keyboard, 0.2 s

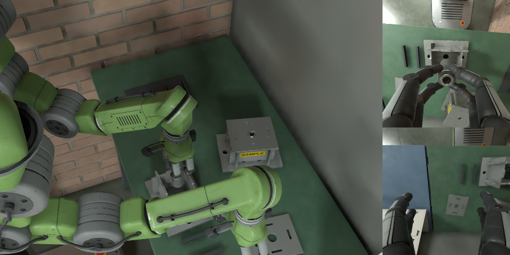R 120 982 413, 0 100 0, -39 0 92, 126, tips 18 -74 147, 18 74 147, -18 74 147, -18 -74 147. L -28 1038 648, 0 100 0, -41 0 91, 10, tips 20 12 146, 18 -14 146, -18 -11 145, -18 12 145. Base. Camera 1223, 1 80 60, 100 -1 0

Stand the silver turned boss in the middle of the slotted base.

L> d1 f8 i1 x10
